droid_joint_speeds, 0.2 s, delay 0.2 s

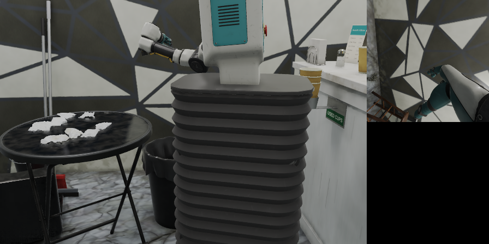R joints 33 43 74 -28 -96 4, 382 -690 976, -68 -54 -50, 62 -78 0, 96, tips 15 -11 123, 24 105 124, 6 105 125, -10 40 66, -21 39 59. Torso joints 283. Base. Camera -97 1000 1119, 24 -93 -29, -97 -24 -1

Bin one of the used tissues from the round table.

[0.00, 0.00, 0.00, 0.00, 0.00, 0.00, 0.00, 0.000, 0.000, 0.000, 0.000, 0.000, 0.000, 0.000, 0.000, 0.000, 0.000, 0.000, 0.000, 0.000, 0.000, 0.000, 0.000, -0.029, -0.123, 0.36]
